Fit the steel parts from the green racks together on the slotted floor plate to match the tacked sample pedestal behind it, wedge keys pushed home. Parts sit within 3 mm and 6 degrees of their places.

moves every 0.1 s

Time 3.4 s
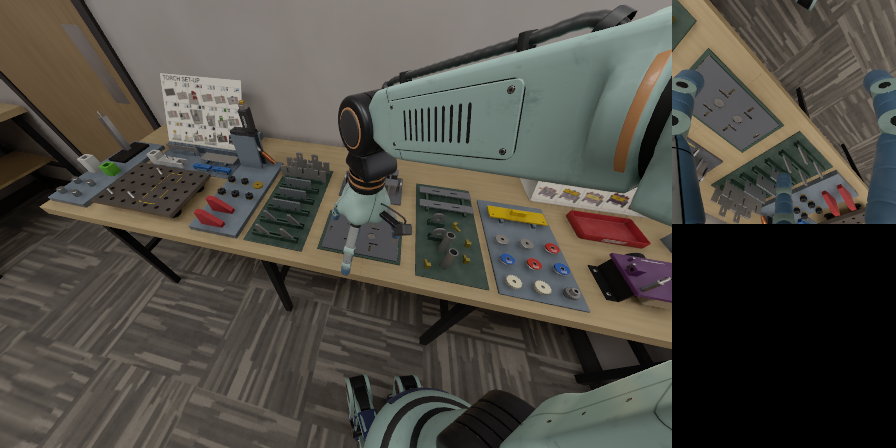C550 R513596321500600499401500485142t500418647i571541647m429541647e552505249

hold
B501501499
B505505495
B511510491
B516515486
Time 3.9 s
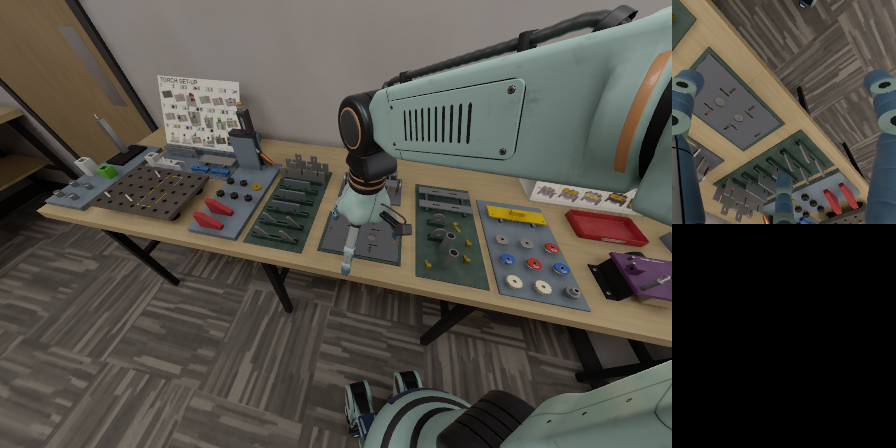C550 R513596321499600500401499485142t500418647i571541647m429541647e552505250

B521520482
B526523479
B530527475
B533530472
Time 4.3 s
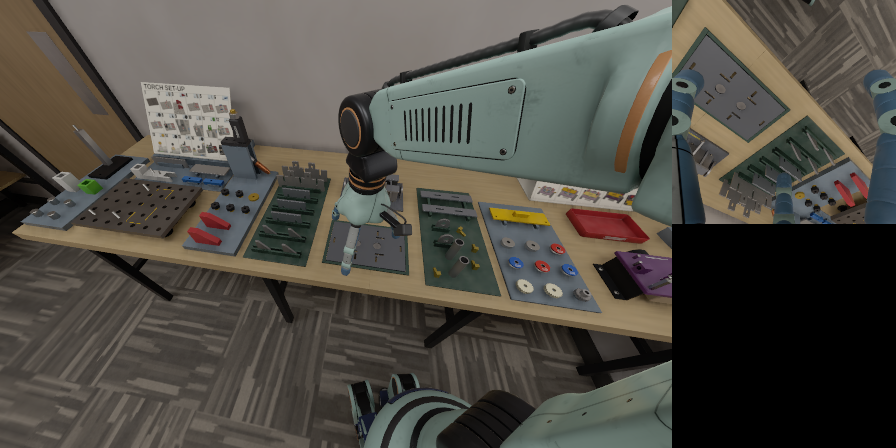C550 R513596321499600500401499485142t500418647i571541647m429541647e552505249

B536533470
B537534469
B538535467
B539534467
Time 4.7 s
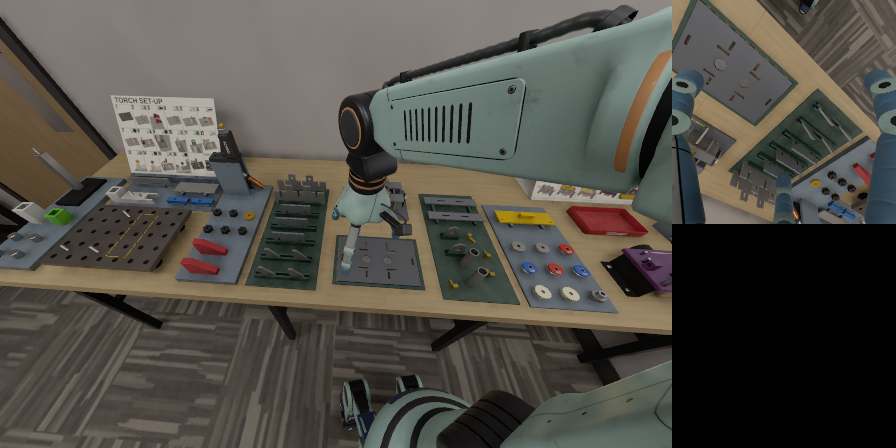C550 R513596321500600499401499485142t500418647i571541647m429541647e553505249

B539535467
B539535467
B537533469
B534531471
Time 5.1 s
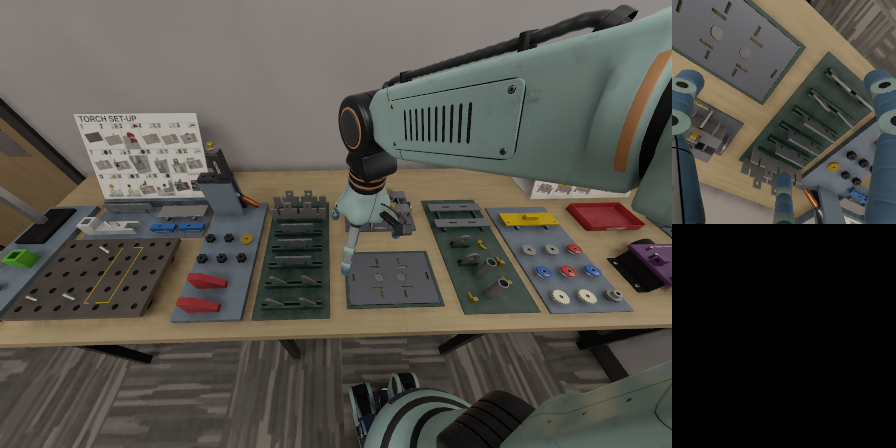C550 R513596321500600499401500485142t500418647i571541647m429541647e553505249

B531528474
B527524477
B523521480
B518517485
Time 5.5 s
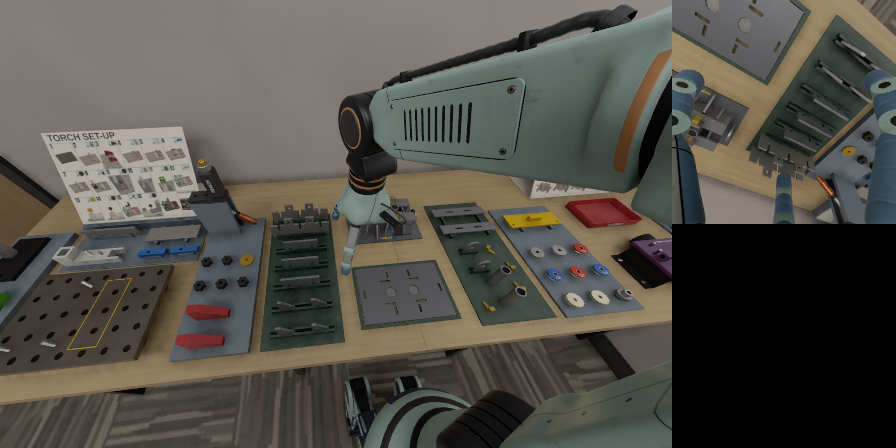C550 R513596321500600499401500485142t500418647i571541647m429541647e553505249

B513513489
B508508493
hold
hold
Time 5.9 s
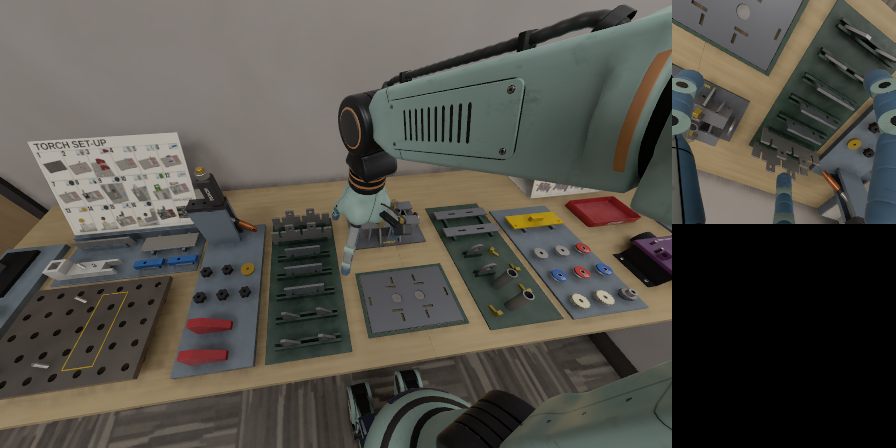C550 R513596321500600499401500485142t500418647i571541647m429541647e553505249

hold
R500503500
R499509500e500508500
R500516500e501517500
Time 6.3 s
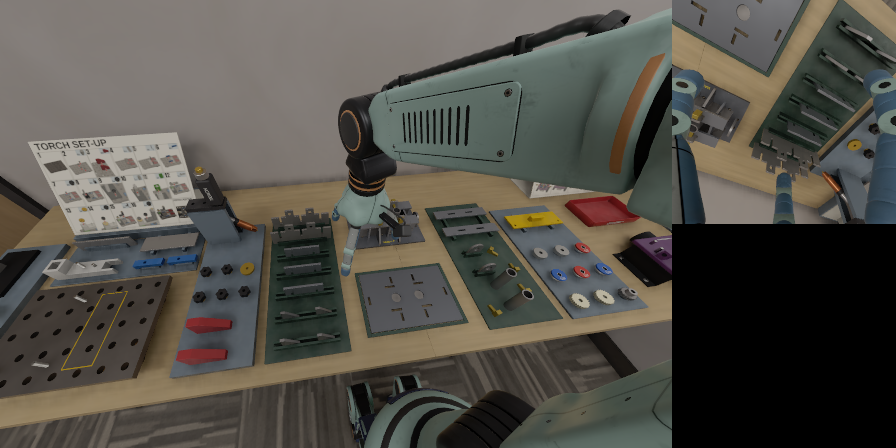C550 R513597320500600499401500485142t500418647i571541647m429541647e552505249

R501521498e500522500
R500523499500500500500e500522501
R500524501e500521501
R500520501e500520501
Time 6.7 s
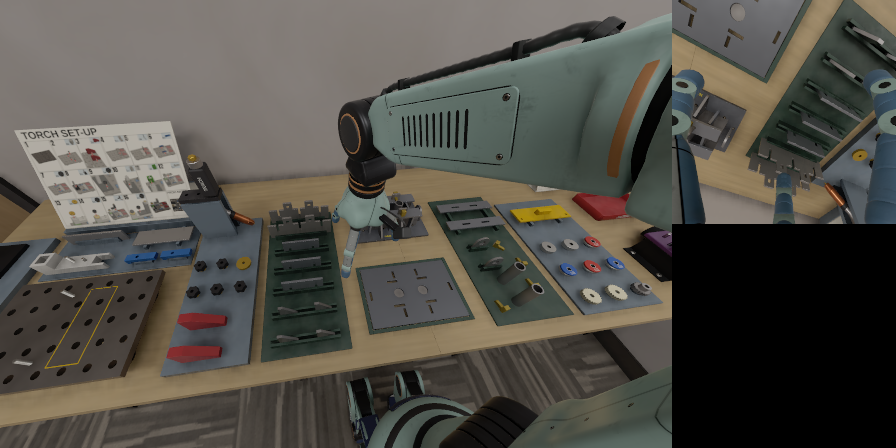C550 R513598320500600499401500485142t500418647i571541647m429541647e552506249

R500520500e500519500
R500519500e500519501
R500520500e500519501
R500519501e501519500
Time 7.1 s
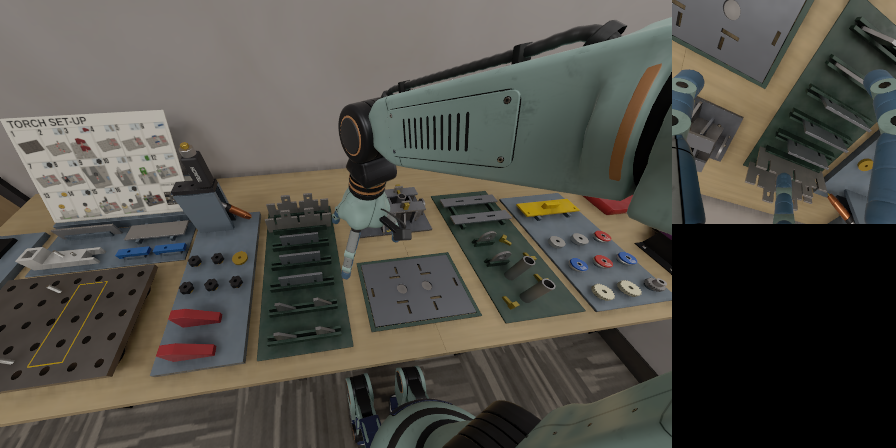C550 R513598320500600499401500485142t500418647i571541647m429541647e553506249

R500520500e501520501
R500518500e501520500
R500513500e502519498
hold
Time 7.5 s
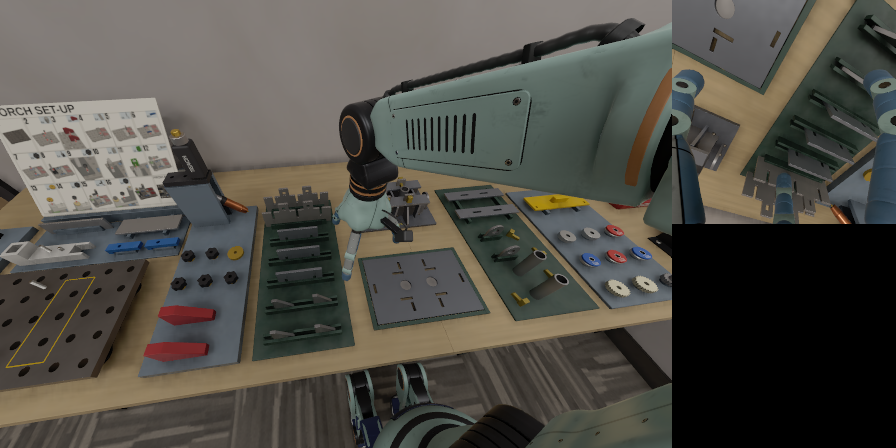C550 R513597318500600499401500485142t500418647i571541647m429541647e553506247

hold
hold
hold
hold
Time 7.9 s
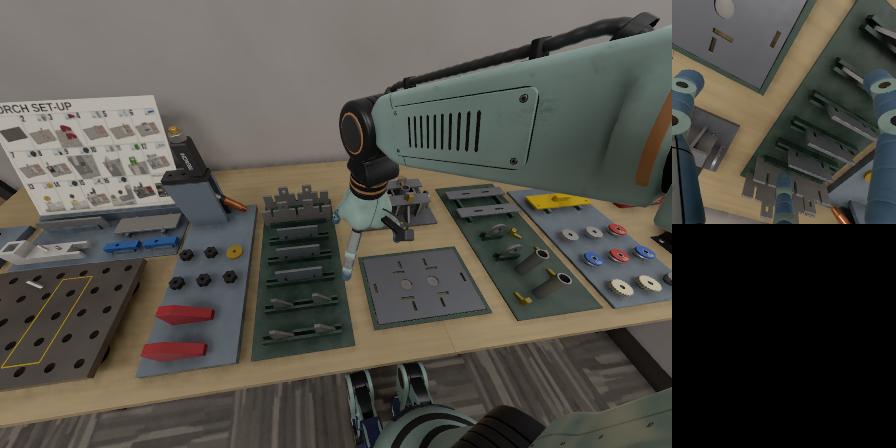C550 R513597318500600499401500485142t500418647i571541647m429541647e553505247

R498502497500504500500t500504500i496498500m504498500
R496504494500508500500t500512500i490494500m510494500
R494505490500512500500i490494500m510494500
R494506488500515500500t500510499i491495499m509495499
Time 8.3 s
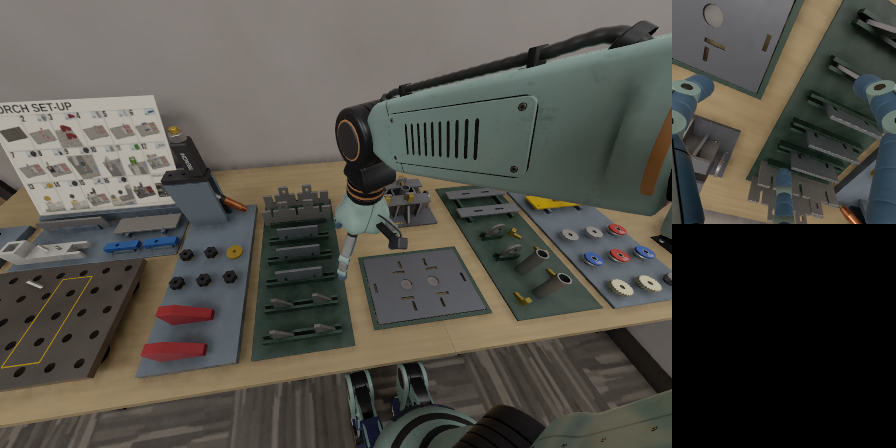C550 R512598316500600499400500497127t500428647i562536647m438536647e554505246

R493507487500516500500t500507500i491495500m509495500
R492508487500517500500t500505500i490495500m510495500
R491507487500518501500t500505500i490494500m510494500
R492507486500518501500t500506500i490494500m510494500
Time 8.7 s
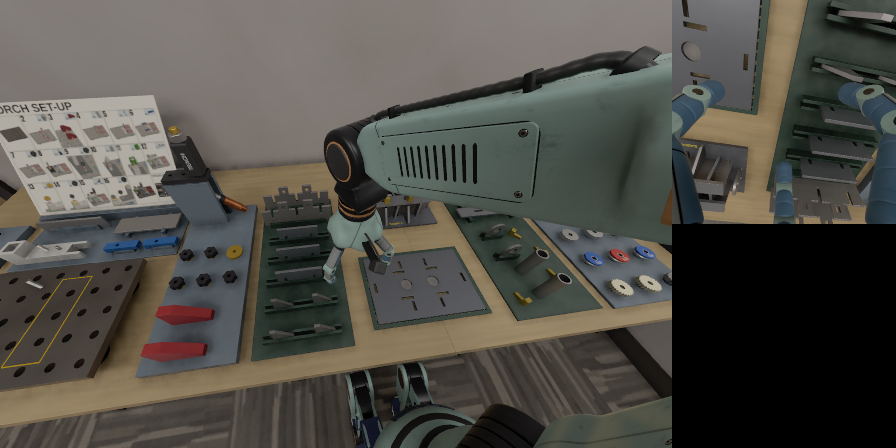C550 R508601310500600500403500522105t500436647i551530647m449530647e556505245

R493507486500517500500t500507500i490494500m510494500
R493507487500517500500t500508500i490494500m510494500
R492507487500518501500t500509500i490494500m510494500
R492507486500517501500t500509500i490494500m510494500
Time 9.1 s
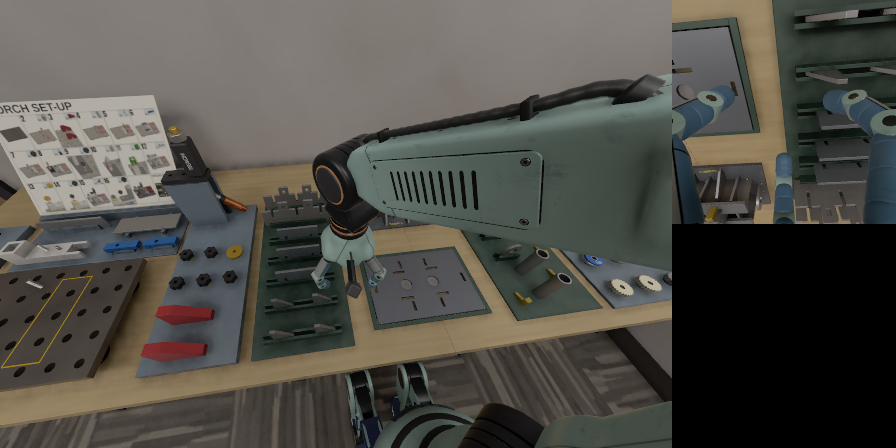C550 R505604304500600500412500548081t500445647i540523647m460523647e557505244

R492507486500517500500t500509500i489494500m511494500
R492508487500517500500t500510500i489494500m511494500
R492508487499518500500t500512500i489494500m511494500
R492507487499518501500t500512500i490494500m510494500
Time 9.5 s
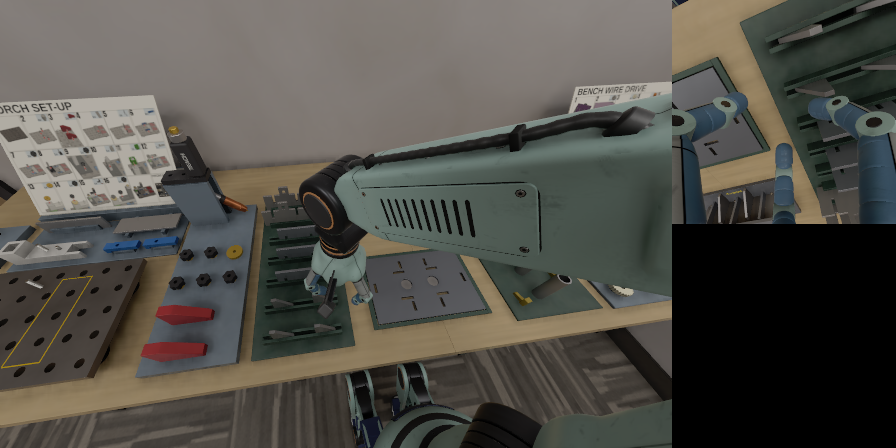C550 R502608298500600500428500569054t500458647i527516647m473516647e558505244

R492507487500517501500t500512500i495497500m505497500
R492507486500517500500t500513500i496497500m504497500
R492507486500517500500i499499500m501499500
R492507487500517501500t500507497i488493495m512493495
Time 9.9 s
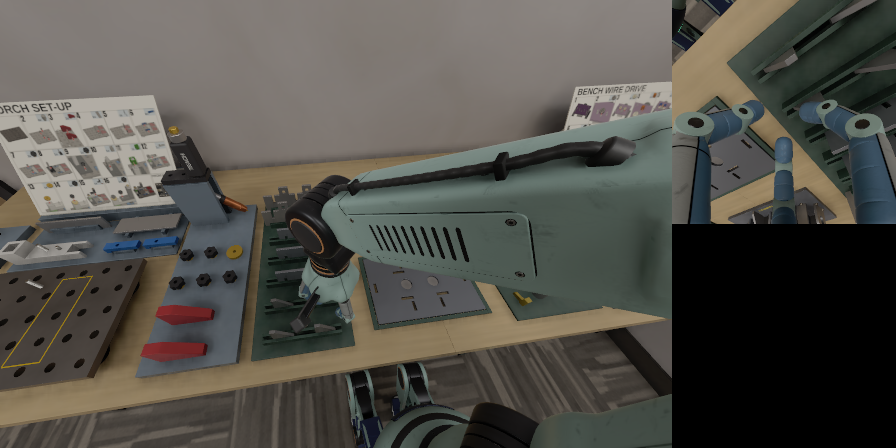C550 R498611292500600500448500586035t500473647i521512647m479512647e558505245

R492507487500518501500t500504500i499499500m501499500
R492507486499518500500t500507498i491495496m509495496
R493506487499516500500t500501501i504503502m496503502
R493506488500515501500
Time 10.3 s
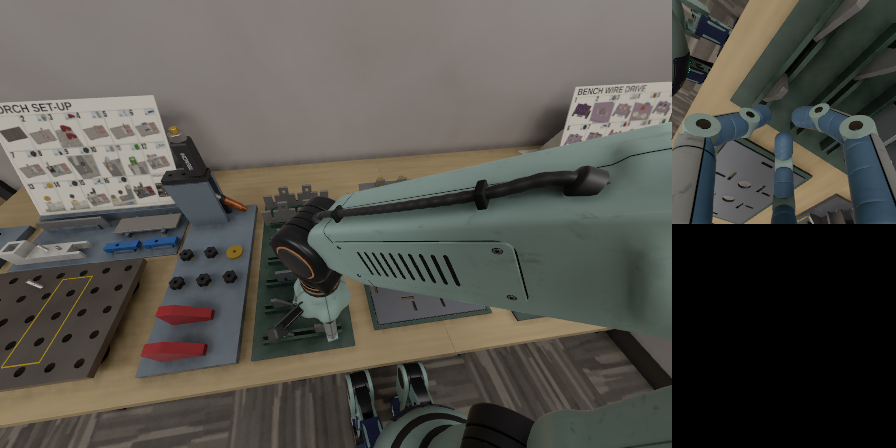C550 R495614286500600500472500596020t500479645i515508644m485508644e558505246

R495505490500512501500
R497503494500508500500
R498502497500505500500
Ri501500500m499500500
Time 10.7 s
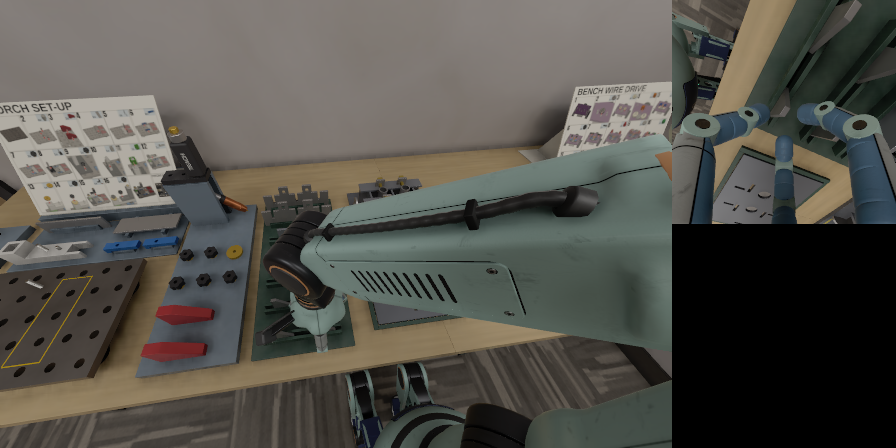C550 R493615283500600501486499599029t500477646i519511647m481511647e557506247

hold
hold
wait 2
R499500501
hold
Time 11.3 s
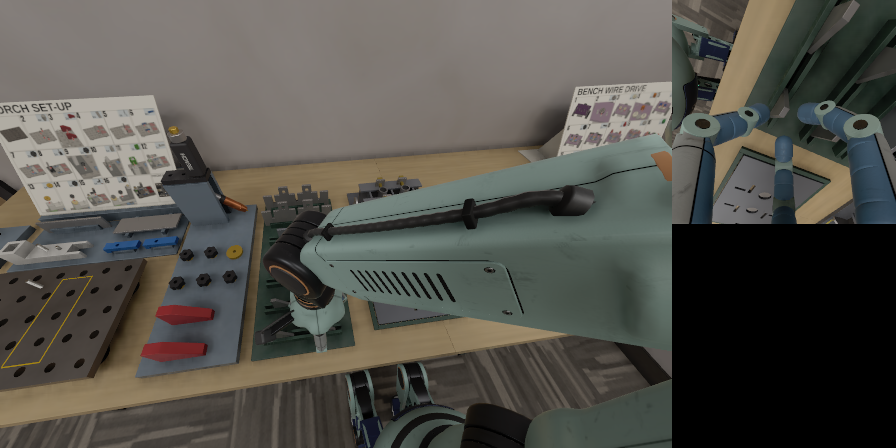C550 R493615283500600500486500599030t500477646i520511647m480511647e557506247

hold
hold
R502505498500499500500
R504511496
R503514497
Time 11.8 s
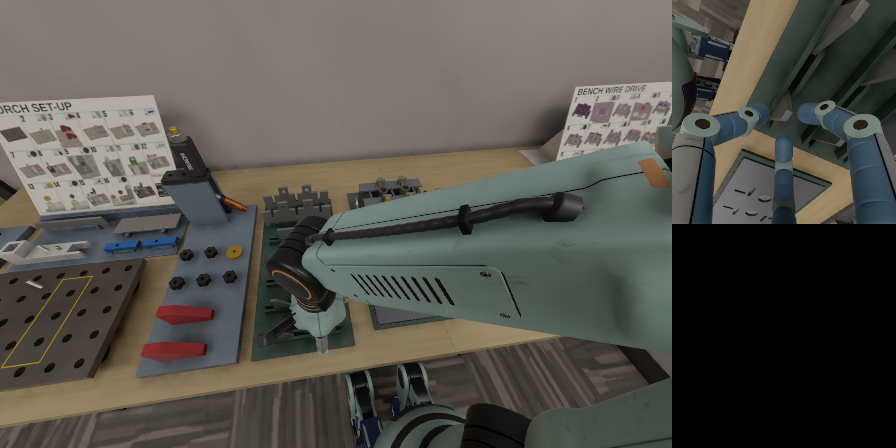C550 R494617282500600500486500599030t500477646i520511647m480511647e557506248

R501515500t500504500i497498500m503498500
R500514500t500506498i491495496m509495496
R500513500t500503500i497498500m503498500
Rt500508497i489494495m511494495
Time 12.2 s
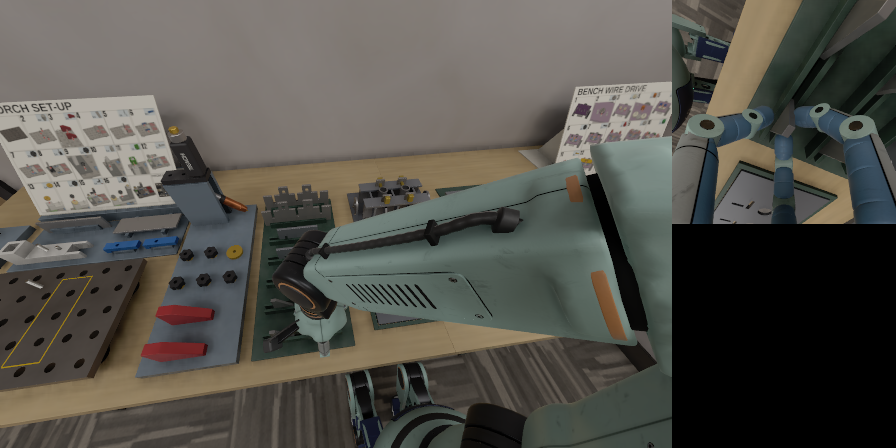C550 R494624282500600500486500599019t500481645i515509645m486508645e553506250

R500502500t500515493i482489489m518489489
Rt500517491i479487486m521488486
Ri485490489
Rt500518488i480486482m520486482
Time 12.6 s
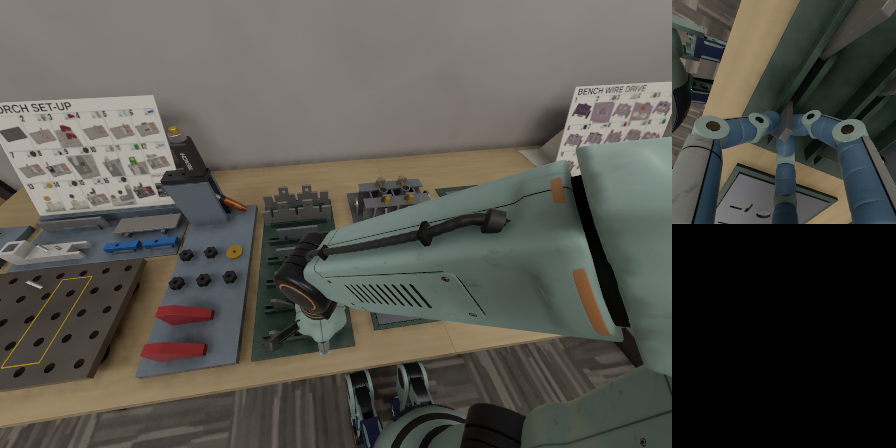C550 R494624283500600501486499599003t500488643i506506641m494506641e553506250

R500494499i479486482m521486482
R500483500t500520488i478485481m522485481
R504474501500502500500
R511472503499506500500i478485481
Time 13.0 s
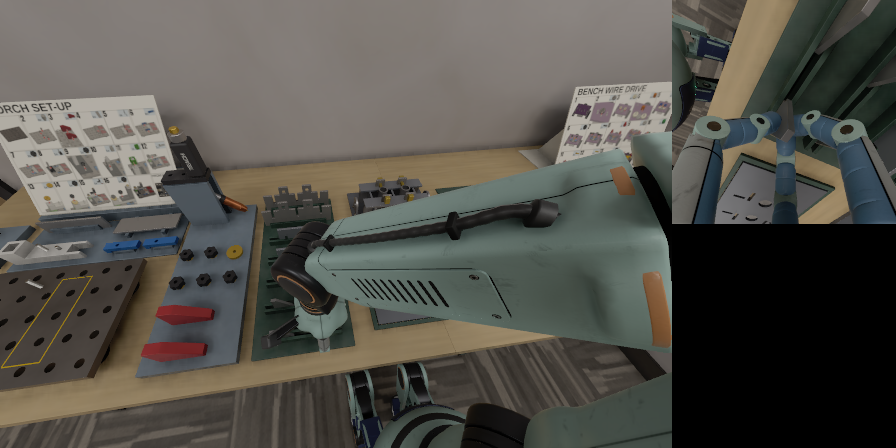C550 R495618283500600501487499599001t500489642i505505641m495505641e557506247

R518476504499511500500m522485481
R523481506500515500500
R527485506500517499500
R529489506500518499500
